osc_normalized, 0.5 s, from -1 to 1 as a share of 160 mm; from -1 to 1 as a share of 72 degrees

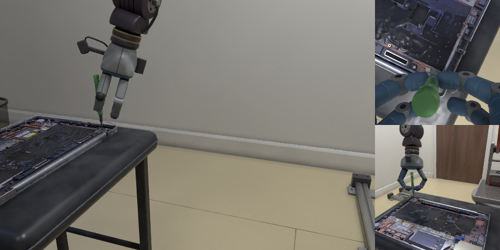R 779 -372 530, 29 13 -95, 45 -89 1, 6, tips 18 -15 130, 18 7 130, -18 19 138, -18 -18 137. Camera 374 237 751, 31 -89 -34, -94 -33 0

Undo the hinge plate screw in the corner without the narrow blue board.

[-0.015, -0.004, 0.017, -0.037, 0.075, -0.001, 1.00, 0.000, 0.000, 0.000, 0.000, 0.000, 0.000, 0.000, 0.000, 0.000, 0.000, 0.000, 0.000]
